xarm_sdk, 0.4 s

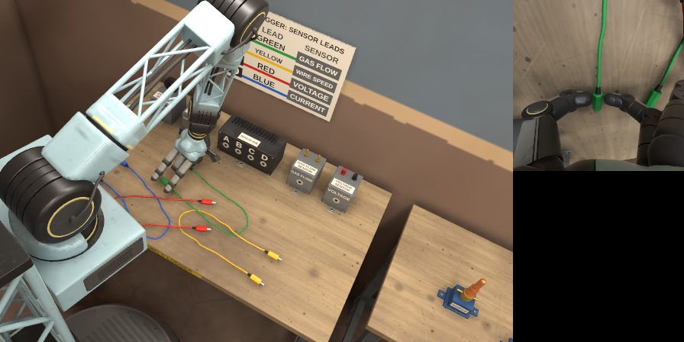R 569 188 5, -10 12 -99, -99 -5 9, 17, tips 0 -22 157, 30 125 157, 0 19 160, -30 125 157. Base. Camera -102 -538 1227, 53 35 -77, 67 -73 13
arm.set_servo_cartesian([568.6, 187.6, 5.3, 174.7, 7.0, -87.6])
arm.set_gripper_position(97)
arm.move_thumb(0.0, -21.8, 157.4)
arm.move_index(30.3, 124.8, 156.9)
arm.move_middle(0.0, 18.9, 159.9)
arm.move_ring(-30.3, 124.8, 156.9)
base.move(0.0, 0.0, 0.0)

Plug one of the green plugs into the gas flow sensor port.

arm.set_gripper_position(0)
arm.move_thumb(0.0, -14.7, 153.8)
arm.move_index(30.3, 122.3, 159.4)
arm.move_middle(0.0, 4.3, 152.8)
arm.move_ring(-30.3, 122.3, 159.4)
base.move(0.1, 0.0, 0.0)
